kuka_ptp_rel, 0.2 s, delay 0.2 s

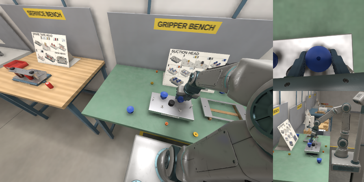R joints 4 -4 -1 134 2 34 -7, 424 -28 104, 28 0 -96, 0 -100 0, 48. Torso joints 400. Base. Head 14 49. Camera -1 169 589, 64 16 -75, 25 -97 0

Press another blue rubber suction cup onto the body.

PTP_REL {A1 0.00, A2 0.29, A3 -0.03, A4 0.18, A5 0.03, A6 -0.46, A7 -0.05}
GRIP(37.9)
